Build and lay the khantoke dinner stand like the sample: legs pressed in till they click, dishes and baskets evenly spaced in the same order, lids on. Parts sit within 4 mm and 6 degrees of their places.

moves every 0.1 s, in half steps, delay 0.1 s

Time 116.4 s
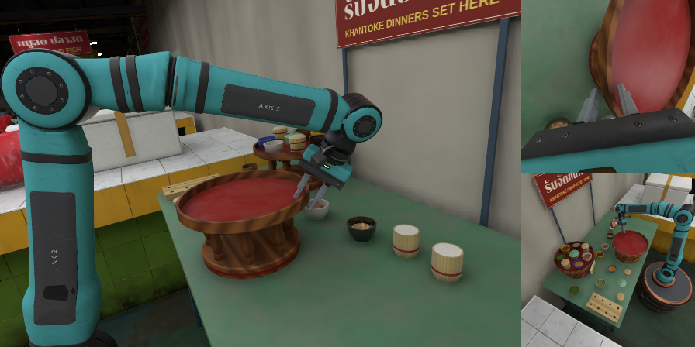C518 R517575422449584520423445532034

R535434492500504497540
R531434506498510494540
R523450530495524491540
R517470561492542484540
R514490589486558477524
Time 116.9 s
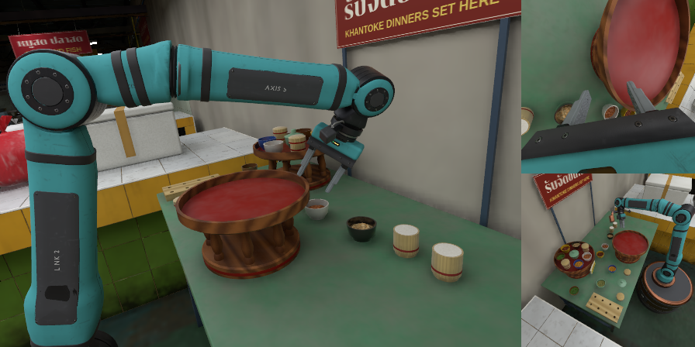C518 R524563423454586523424449540084

R513500609480572473500
R515506618475578474500
R516512619472582476500
R515524618471582477500
R513538616469582482500
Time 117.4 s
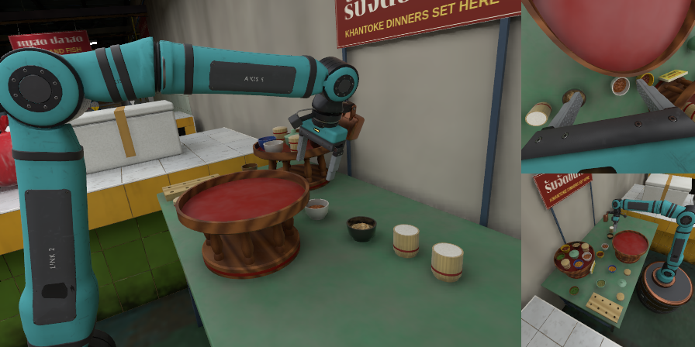C518 R528564445481595524448470580098

R510564609467578486500
R508596600468572490500
R505618581475558495500
R502624556482540497500
R499608530490524498500
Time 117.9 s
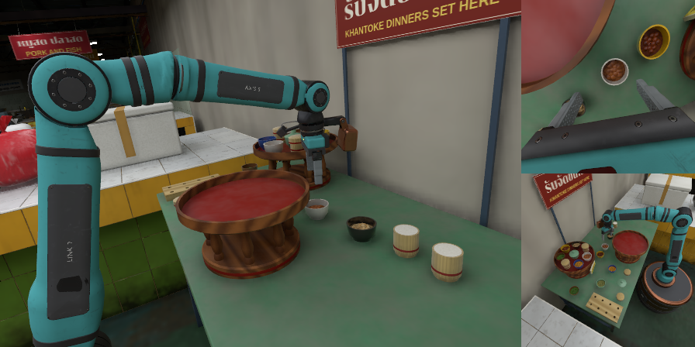C518 R531583469500600503503497600098

R497582513
R498550504500504500500
hold
hold
R499498498
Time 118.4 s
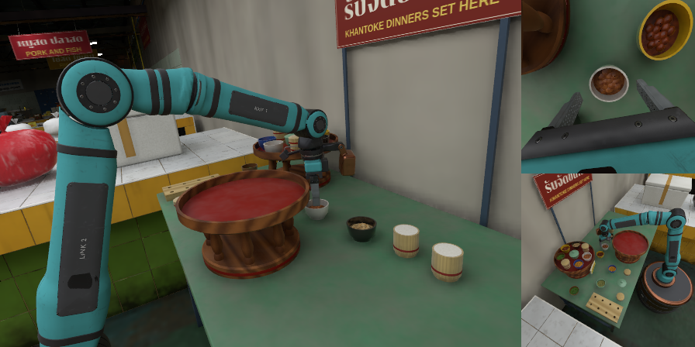C518 R531598472500600500510500599098

hold
hold
hold
hold
R500496500
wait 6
R499506498
R499516498
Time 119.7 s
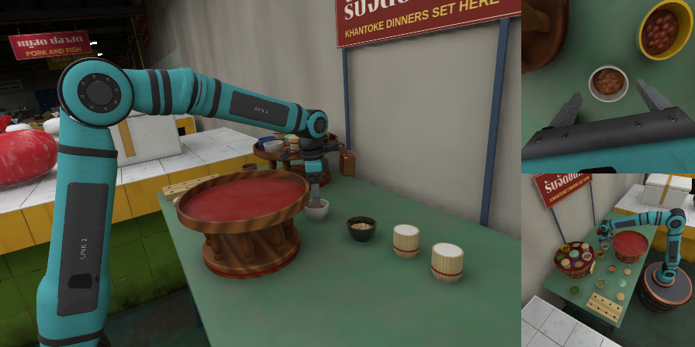C518 R531598472500600500510500599098

R500532500
R500542500
R499540498
R499530498
R499514498
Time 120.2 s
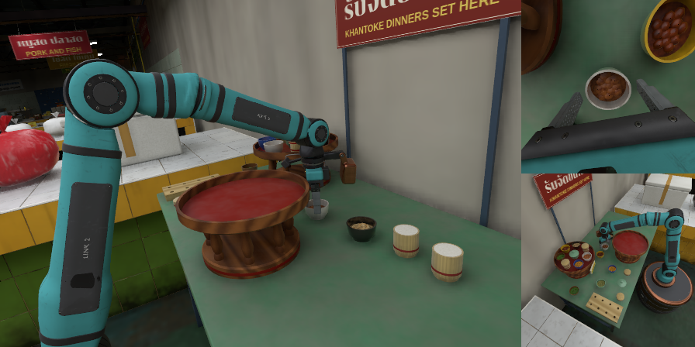C518 R531605473500600500510500599098

R499504498500500500460
R499500498500500500460
R499498498500500500460
R499498498500500500460
R499498498500500500490
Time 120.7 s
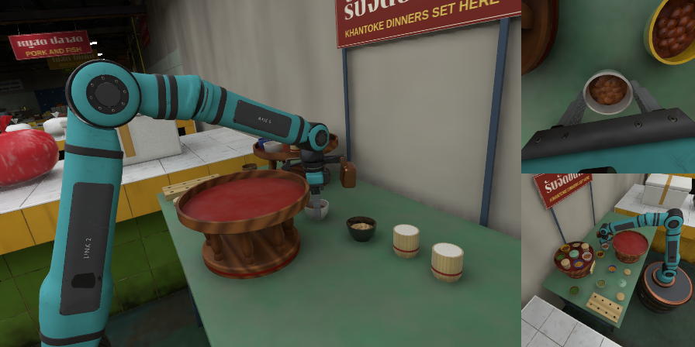C518 R531607472500600500510500599077

R499498498500500500490
R499498498500500500490
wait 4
R499484498
R499464498
R499430498
R500398500
R499368498
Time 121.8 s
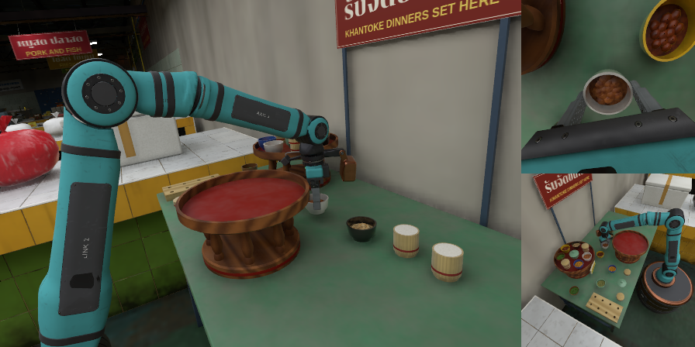C518 R531600472500600500510500599077

R499348498
R493340495
R484342490
R465360480
R448384468
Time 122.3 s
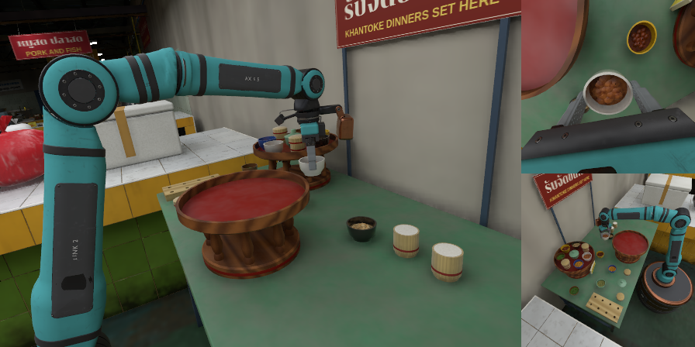C518 R528564471500600500510500599077

R422422453
R403460440
R384492430
R372510421
R365520419
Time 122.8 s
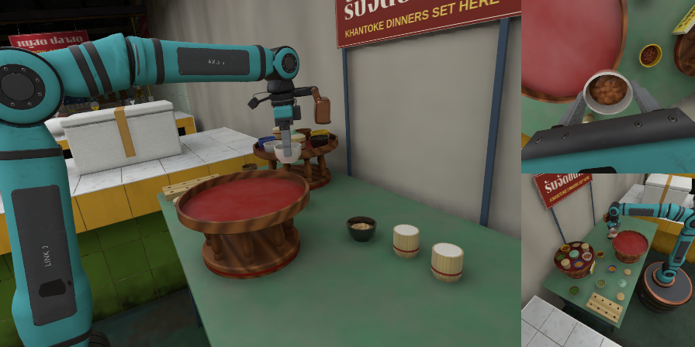C518 R510555460500600500510500599077

R364524418
R364524418
R366524417
R366522417
R367522418
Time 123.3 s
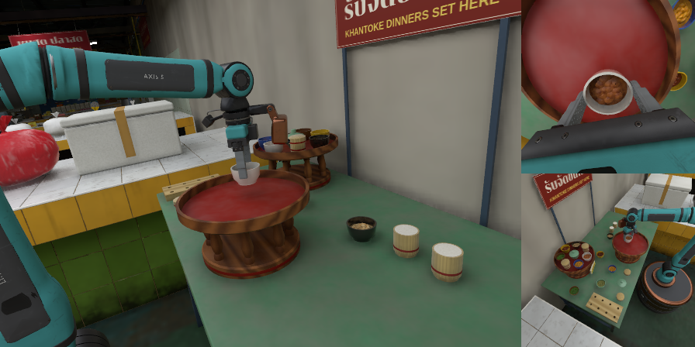C518 R477561440500600500510500599077

R376520426
R391518435
R418512451
R445508465
R472502482
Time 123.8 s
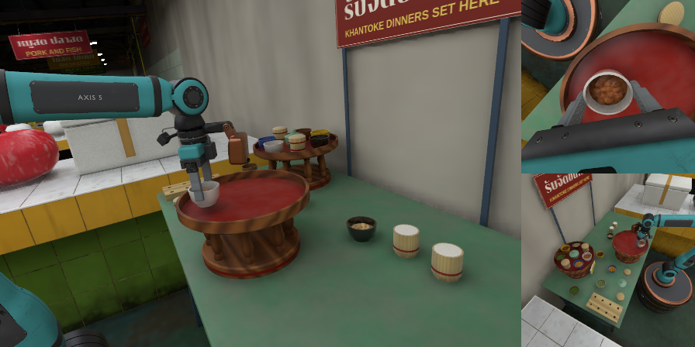C518 R455566426500600500510500599077

hold
hold
hold
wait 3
R496506501
R494514502500502497500
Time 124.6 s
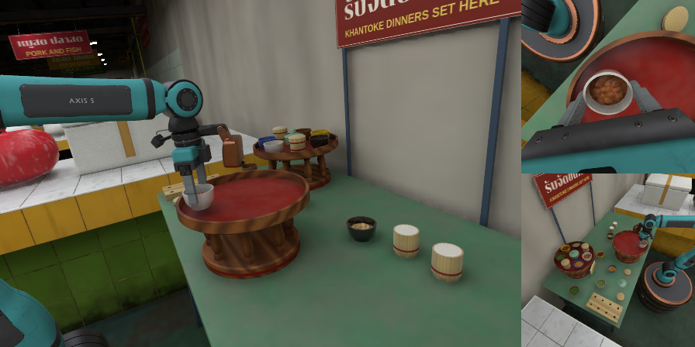C518 R453566425500600500510500599077

R494520502
R497520500
R499514498
R500506500500500500514
R497500500500500500509
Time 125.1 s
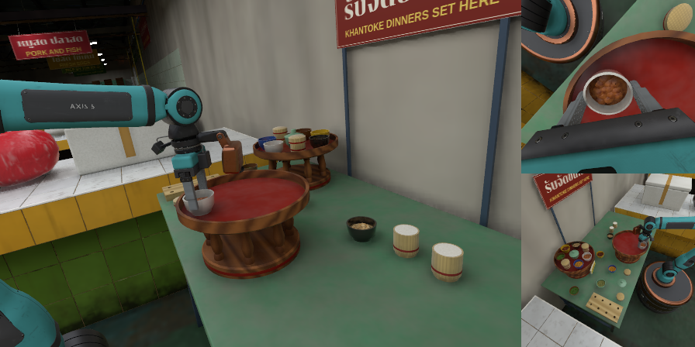C518 R453570426501600500511500599077

hold
hold
hold
hold
R499484498
R500468500
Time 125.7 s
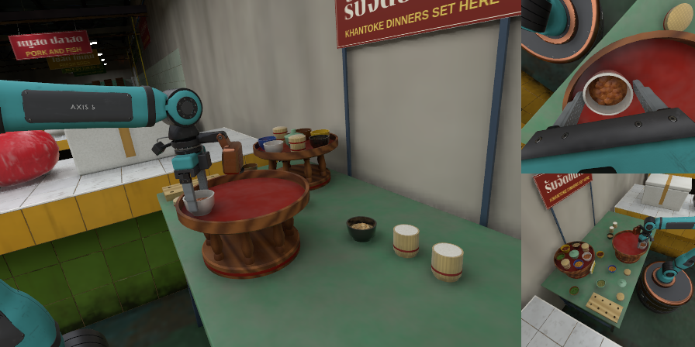C518 R453570426501600500511500599086

R502448499
R507436499
R532440494
R563454492500498500492
R603474487
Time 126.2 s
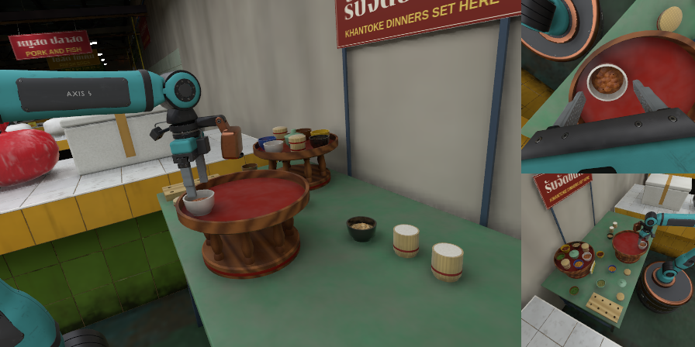C518 R456559425501600500511500599086

R632488484
R649500483
R654506481
R655512480500500500500
R655514480
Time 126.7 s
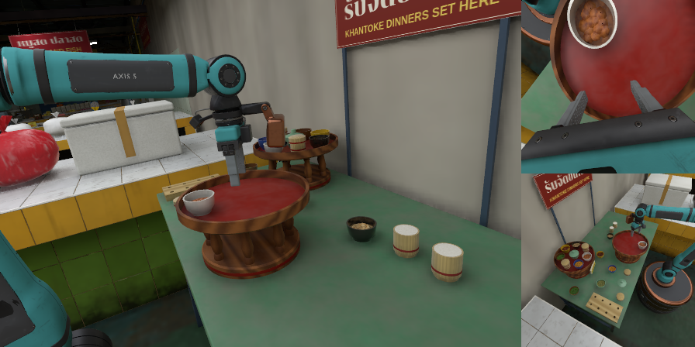C518 R487557422500600500510500599078

R655518480
R655520480
R655522480
R655524480
R654530481
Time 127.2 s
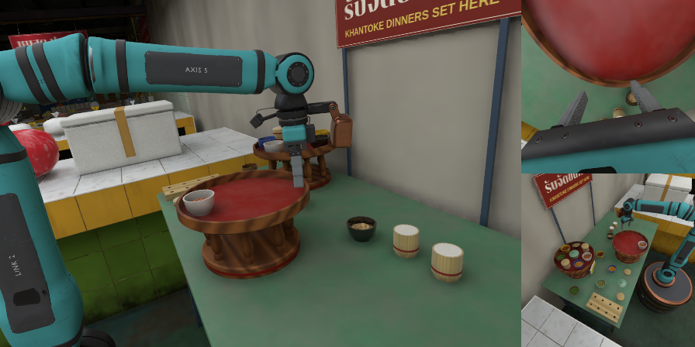C518 R522562418500600501510499599078

R652536483
R649546483
R645554484
R638568484
R626582486
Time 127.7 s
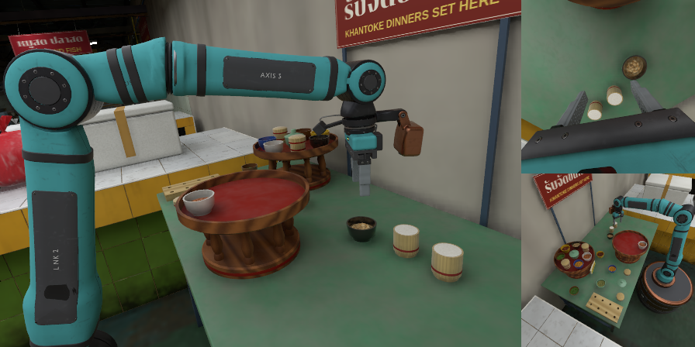C518 R555571414500600500510500599078

R602594488
R572596492
R539578496
R516556500
R504530502
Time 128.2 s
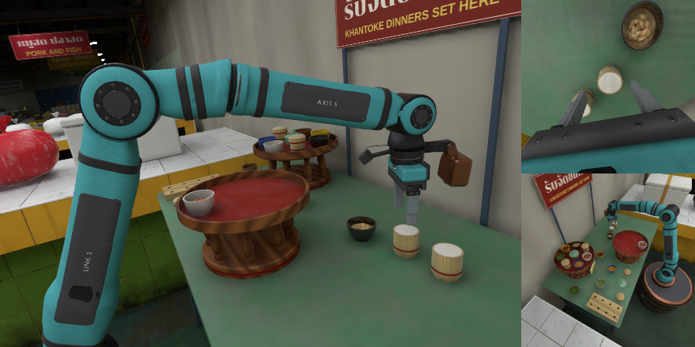C518 R574591411500600500510500599078

hold
hold
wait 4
R497496503
hold
hold
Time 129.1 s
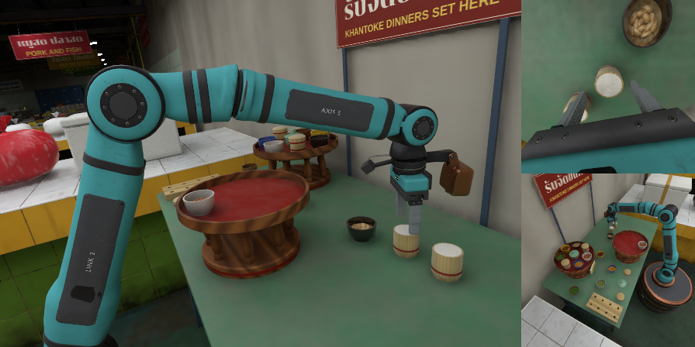C518 R574594412500600500510500599078

hold
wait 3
R496506501
R494520502498500501500
R495540504
R497552503
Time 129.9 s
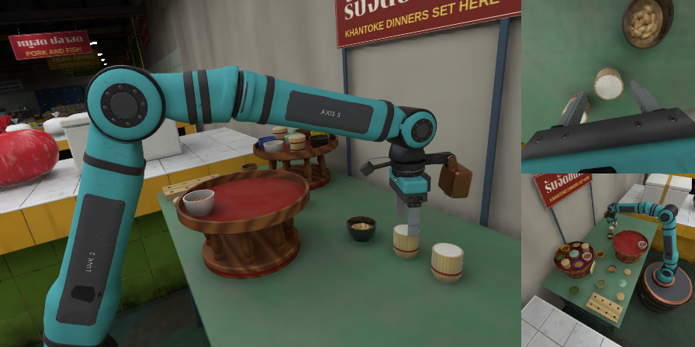C518 R574597412500600500510500599078

R498550501
R497536500
R497520500
R497506500500500500460
R498498501500500500460
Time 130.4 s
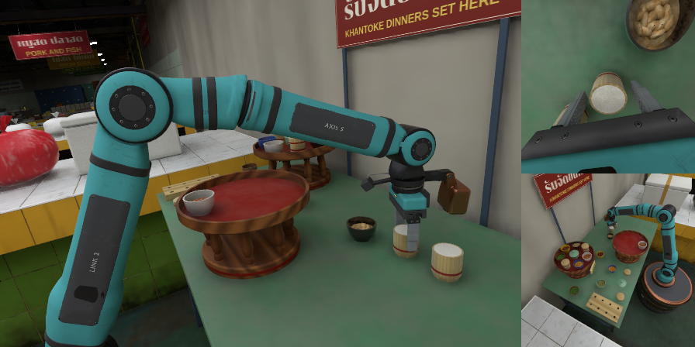C518 R574605412499600500510500599077

R498496501500500500460
R498496501500500500460
R497496500500500500490
R497496500500500500490
R497496500500500500490
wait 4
R498476501
R496454501
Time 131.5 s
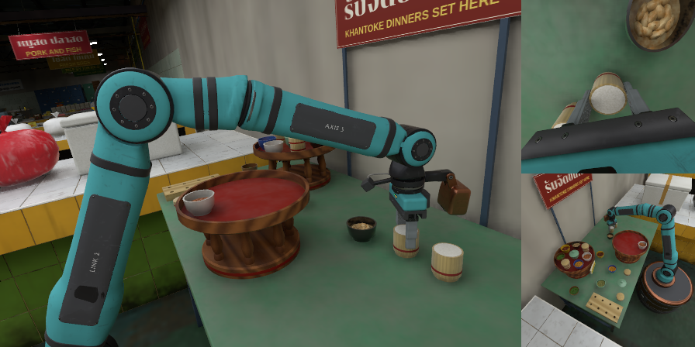C518 R574605412499600500510500599055

R490422501
R482398500
R466372500
R448358499
R422360500
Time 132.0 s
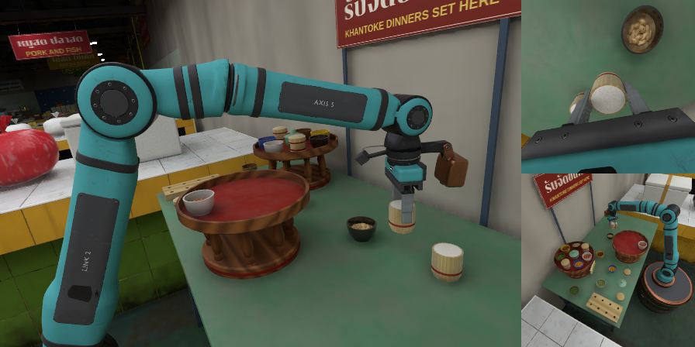C518 R569582412499600500510500599055

R399372498
R375394497
R360414497
R347438497500500500500
R340456498
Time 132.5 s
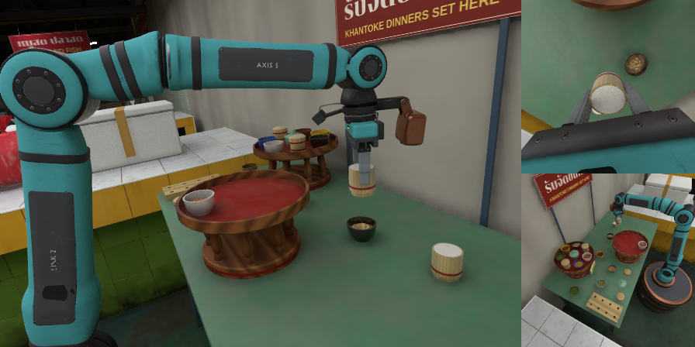C518 R542559411500600500510500599055

R336474496
R333484496
R333492496
R333498496
R331504497
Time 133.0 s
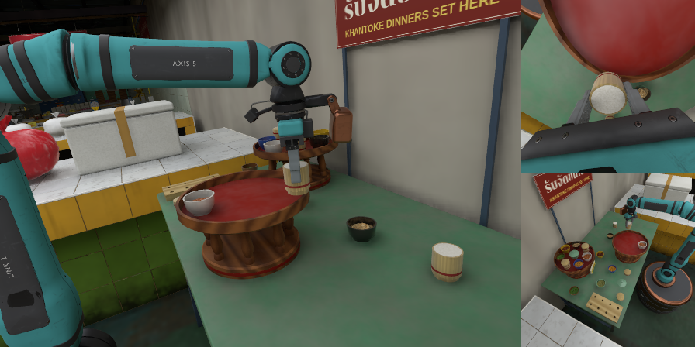C518 R509556411500600500510500599055

R336510496
R347520497
R367528496
R407534497
R445534499
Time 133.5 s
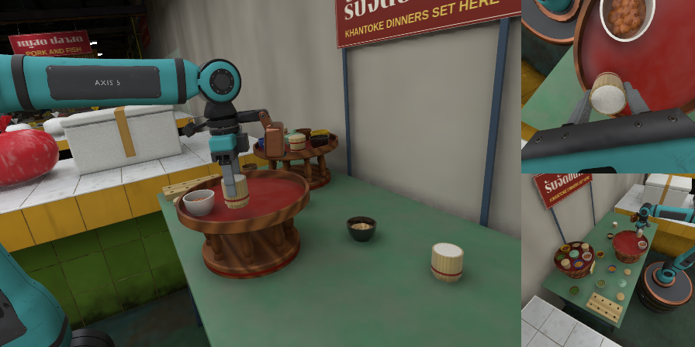C518 R474561410500600500510500599055

R476524499
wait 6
R499498498
hold
hold
R499498498
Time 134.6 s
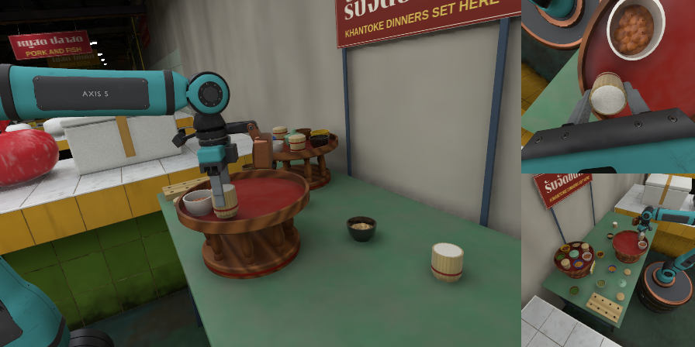C518 R471564410499600500510500599055

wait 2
R500506500
R500514500
R500520500
R497520500
R497512500500500497500
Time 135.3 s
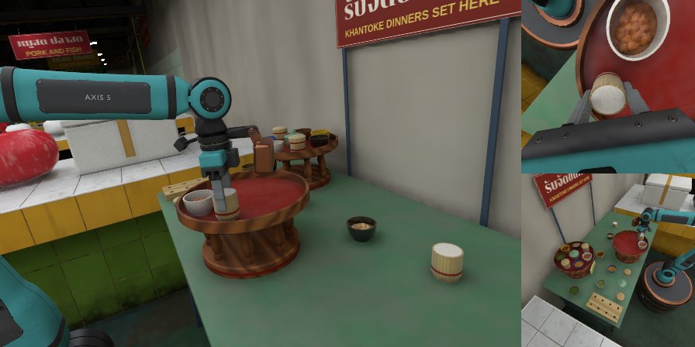C518 R471568410499600500510500599055

R497504500500500497514
R499500498502500499511
hold
hold
hold
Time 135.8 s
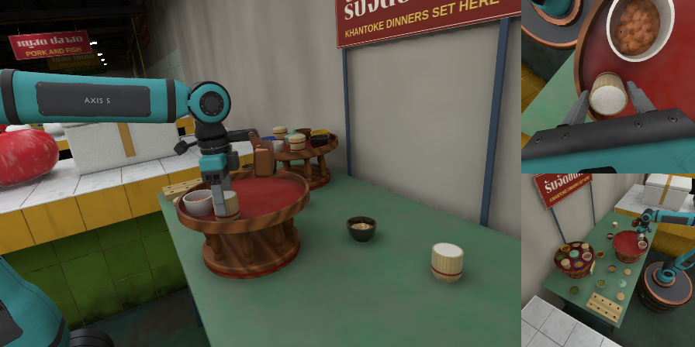C518 R471568410500600500510500599066

hold
R497482500500500500532
R498464501
R500436500
R507418502
R529420507
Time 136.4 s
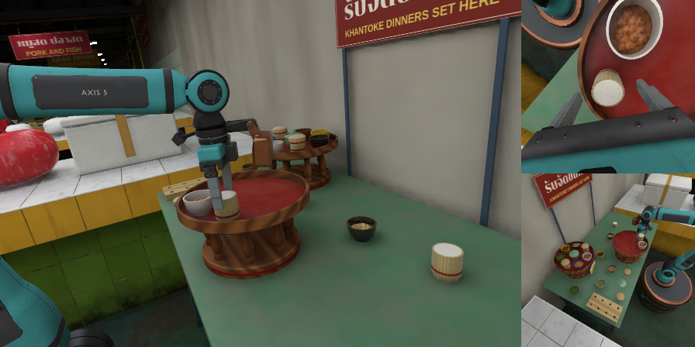C518 R472559410500600500510500599098

R558440517
R597472529
R627498537
R645520543
R651530544
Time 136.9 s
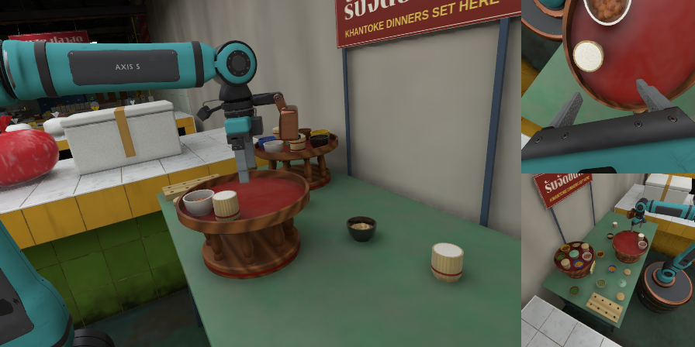C518 R493553416500600500510500599098

R651534544
R651536544499500498500
R652536545
R652540545
R648550543
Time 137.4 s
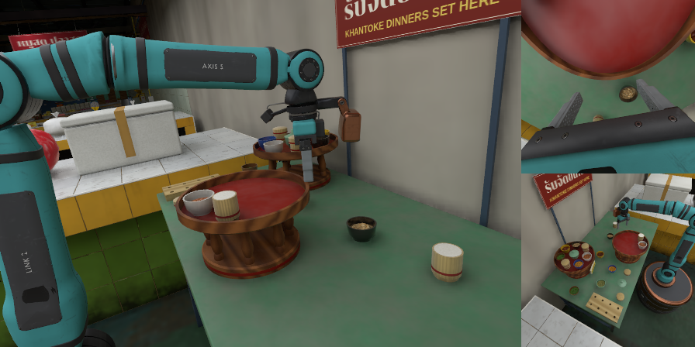C518 R528561427499600499510501599098

R637568540
R613596533
R588620528
R557630518
R533624512
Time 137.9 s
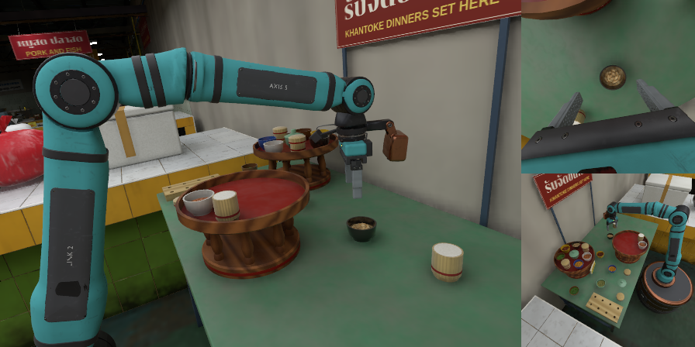C518 R552583434499600499510501599098

R512596505
R503566503
R498534501
hold
hold
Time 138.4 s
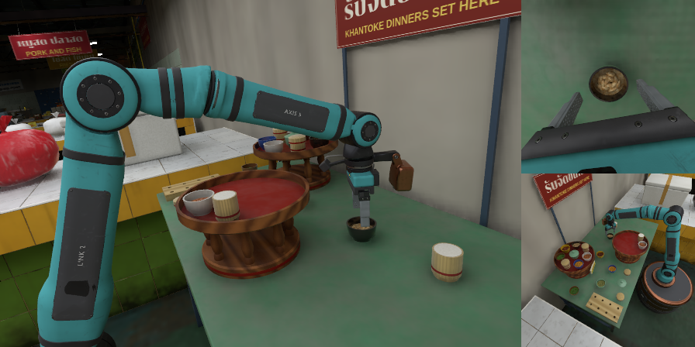C518 R554598434500600500510500599098

hold
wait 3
R500506500
R500514500
R500530500
R498540501
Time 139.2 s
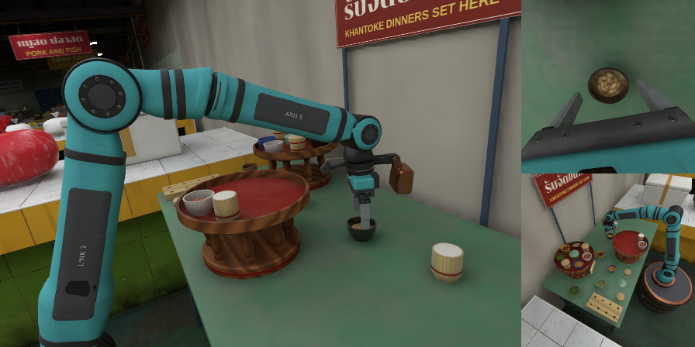C518 R554600434500600500510500599098

R497538500
R497528500
R497514500
R498504501500500500460
R497498500500500500460
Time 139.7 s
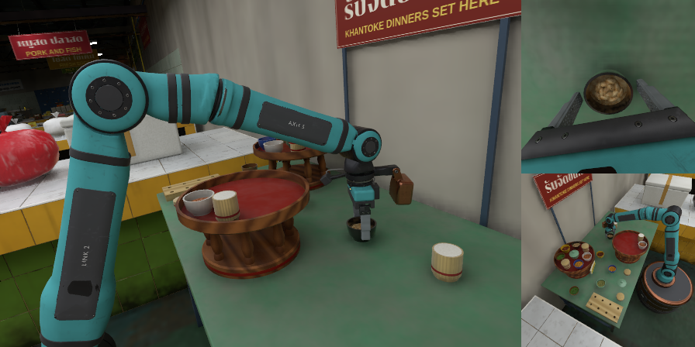C518 R554607434500600500510500599098

R499498498500500500460
R499498498500500500460
R498498501500500500490
R498498501500500500490
R498498501502500499490
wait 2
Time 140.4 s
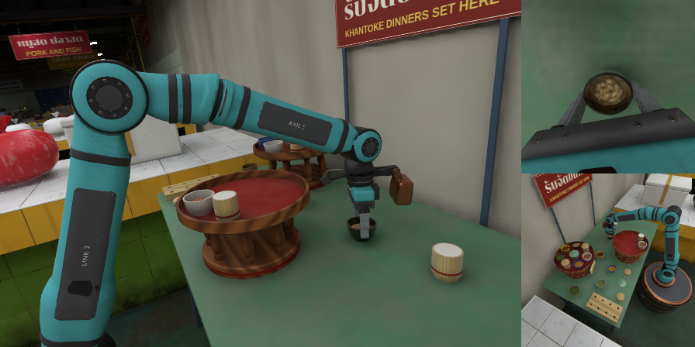C518 R554607434500600500511500599077

hold
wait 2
R497476500
R497452500
R496422498500500500500
R492400496
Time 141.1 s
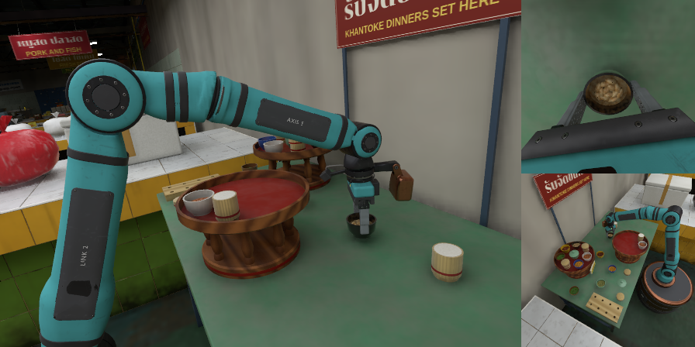C518 R554600434500600500511500599077

R485378494500502500500
R475358492
R460348486500504500500
R443350482500508500500
R421362474498510501500
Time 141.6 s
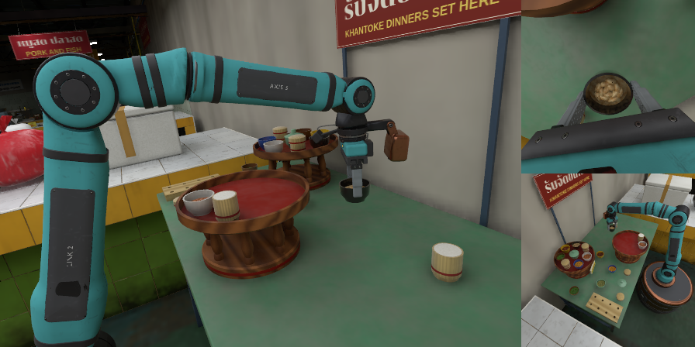C518 R549574433500600500512500599077

R402378467500512500500
R381406461500514500500
R365432453500518500500
R354460450498518501500
R351482449498518501500
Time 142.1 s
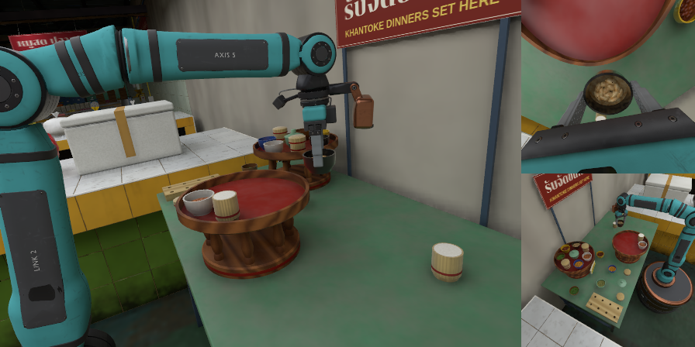C518 R522551423501600500525500597077

R362506453500518503500
R379524458501516502500
R409552469500512500500
R438570479500508500500
R465570490
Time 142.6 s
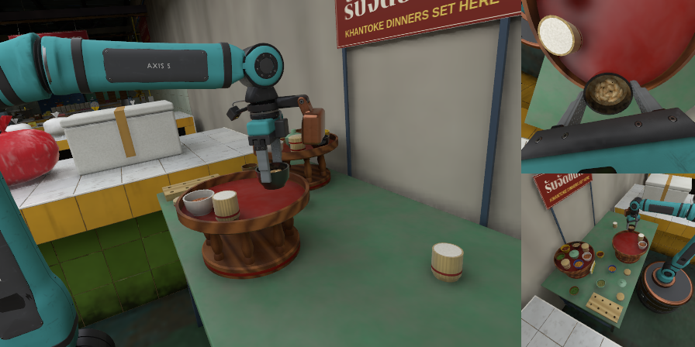C518 R497558415500600500535500594077

R485554494
R493530498
hold
hold
hold
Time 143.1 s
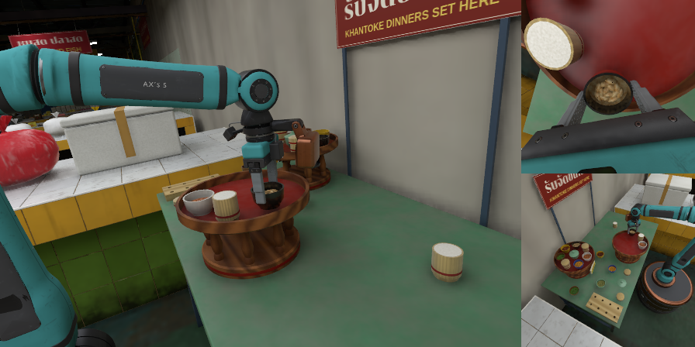C518 R496566414500600500536500593077

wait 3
R497504500
R497514500498500501500
R497520500
R499520498
R499512498
